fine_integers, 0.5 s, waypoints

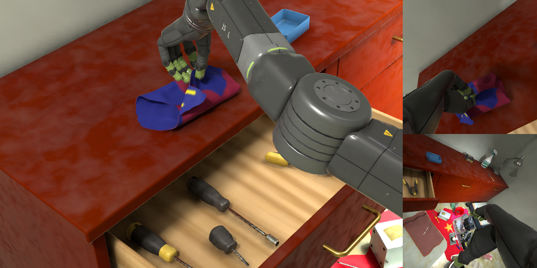R 434 51 996, 0 0 -100, 100 0 0, 96, tips 15 -12 123, 21 106 124, 4 106 125, -13 107 122, -28 104 102. L 660 633 839, 0 -13 -99, -71 -70 9, 0, tips 13 -40 125, 22 -51 126, 3 -50 125, -12 -47 122, -28 -49 109. Camera -311 634 1466, 78 0 -62, -4 -100 -5
43415,5143,99579,22207,22211,-36,9600,1493,-1195,12309,2112,10563,12425,394,10625,12532,-1256,10667,12163,-2816,10435,10224,66021,63269,83904,27907,-11598,724,0,1258,-3984,12477,2158,-5109,12590,347,-4950,12550,-1248,-4694,12201,-2788,-4917,10917

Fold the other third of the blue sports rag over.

43396,5197,99574,22214,22224,-38,9600,1493,-1193,12310,2112,10562,12425,393,10624,12532,-1256,10666,12164,-2816,10434,10224,69343,66341,79704,28593,-11421,2021,0,1642,-5642,11874,1988,-3996,12200,401,-4578,12360,-1247,-4779,12199,-2775,-4943,10916
